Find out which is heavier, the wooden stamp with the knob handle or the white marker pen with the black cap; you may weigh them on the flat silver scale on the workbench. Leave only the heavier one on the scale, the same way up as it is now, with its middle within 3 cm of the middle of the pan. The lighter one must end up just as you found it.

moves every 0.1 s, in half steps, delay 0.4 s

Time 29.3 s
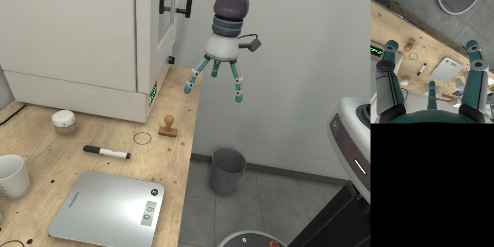C539 R525567367499600500488500401119t500431623i559534623m441534623e568476350

R502500501
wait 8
R499500502t500501500i499500500m501500500
R484504499t500512500i490494500m510494500
R465510495501500503500
R442520491501500506500t500511500i491495500m509495500
R422526488504502509500t500507499i491495499m509495499
R410528485504502512500t500506500i491495500m509495500
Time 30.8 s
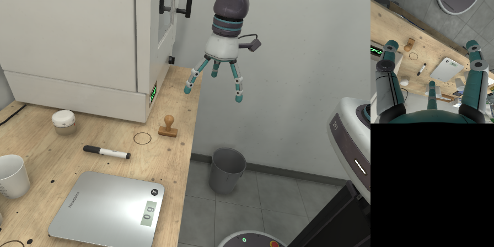C539 R525567367499600500488500401119t500432623i559534623m441534623e567477350

R404530484503502514500t500505500i491495500m509495500
R404530484502502515500t500505500i490494497m510494497
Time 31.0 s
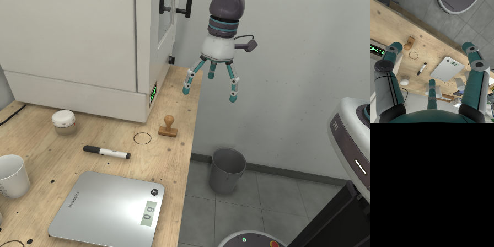C539 R521569367499600501488500401102t500442624i550529624m450529624e564479350

R404532484504502517500t500506500i490494494m510494494
R404530484504500517500t500507500i489494491m511494491
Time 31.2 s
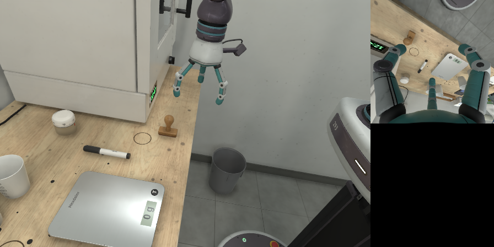C539 R512571365496600502488501401093t500446623i546527623m454527623e558484350

R404530484502500515500t500508497i490494490m510494490
R407528486500502514500t500509495i490494493m510494493
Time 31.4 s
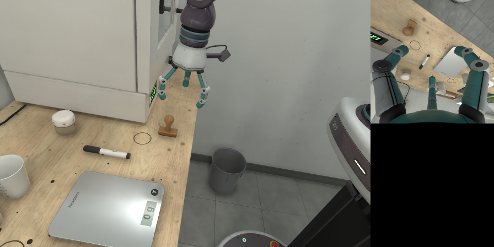C539 R502574364492600502487501401083t500449623i541524623m459524623e553490349

R416526487501502513500t500508493i495497496m505497496
R434520489t500512491
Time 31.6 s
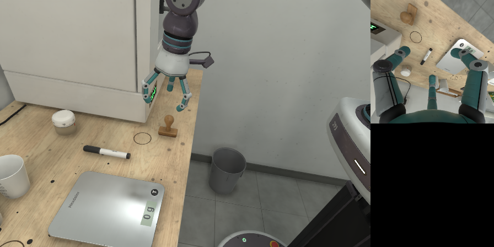C539 R492578362487599503486502401070t500453623i534519620m466519620e548497348

R455514493t500511492i498499499m502499499
R478506498t500509495i498499500m502499500
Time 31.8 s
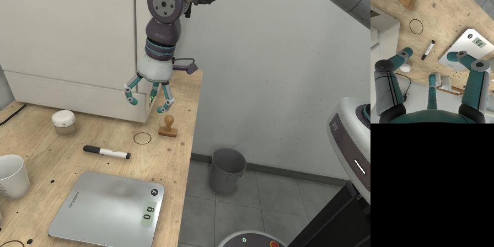C539 R483581360483598504486502401056t500458622i527516614m473516614e544506347

R493502500501500503500t500504500i497498499m503498499
Ri489494495m511494495
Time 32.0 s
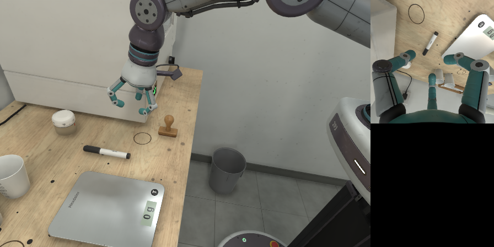C539 R474583359479598504486501401047t500464618i524514611m476514611e540516346

Rt500497500i499500500m501500500
Rt500503497i500500501m500500501
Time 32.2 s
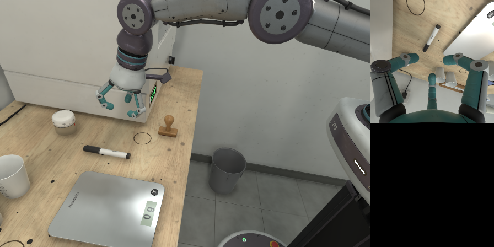C539 R470584358479598504486501401041t500471612i523513611m477513611e539524346

Rt500502498i505503502m495503502
Ri503502501m497502501
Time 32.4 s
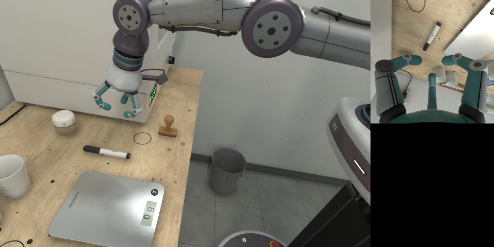C539 R470585358478598504486501401037t500474612i521512611m479512611e539524346

R505498503
hold
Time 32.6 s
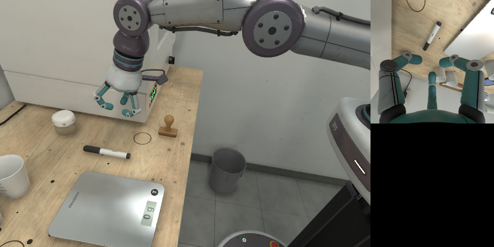C539 R470585358478597504486501401032t500473612i517510609m483510609e539524346

hold
hold
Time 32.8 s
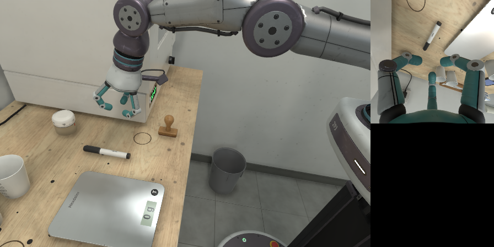C539 R470585358478597504486501401034t500475611i520512611m480512611e539524346

R503502502
R503512502e500512500
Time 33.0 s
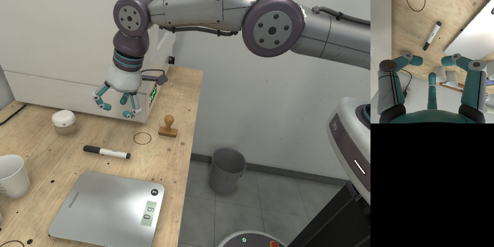C539 R470585358478597504486501401036t500475611i521512611m479512611e539523346

R503526502e500526500
R504542500e500540500
R503550502e500548500
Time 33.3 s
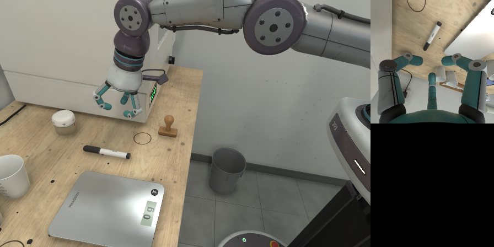C539 R470585358478597504486501401036t500475611i521512611m479512611e539523346

R503552502e500550500
R503548502e500550500
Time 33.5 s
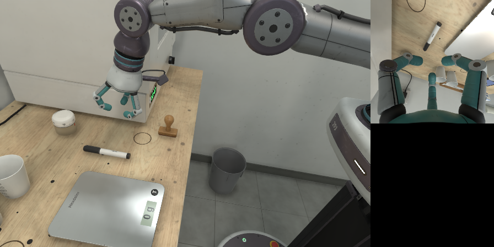C539 R470586358478597504486501401036t500475611i521512611m479512611e539525346

R502546501e500550500
R502538501e500544500
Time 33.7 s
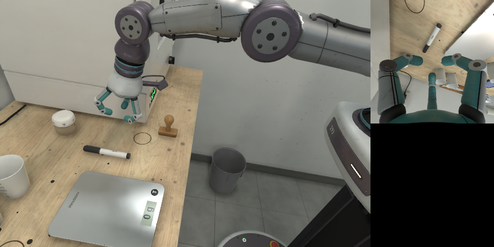C539 R470591358478597504486501401036t500475611i521512611m479512611e539530346

R503536502e500538500
R504536500e500538500
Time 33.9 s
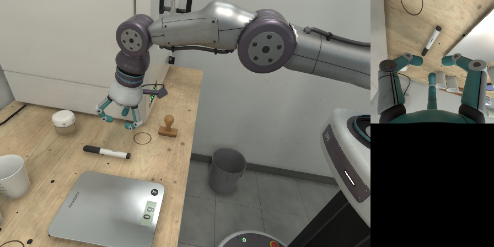C539 R470597358478597504486501401036t500475611i521512611m479512611e539535346

R504544500e500546500
R502546501e500552500
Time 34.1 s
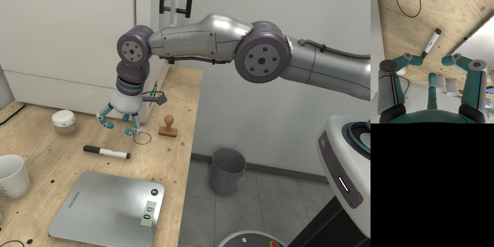C539 R470601358478597504486501401036t500475611i521512611m479512611e539540346

R503542502e500548500
R503530502e500538500
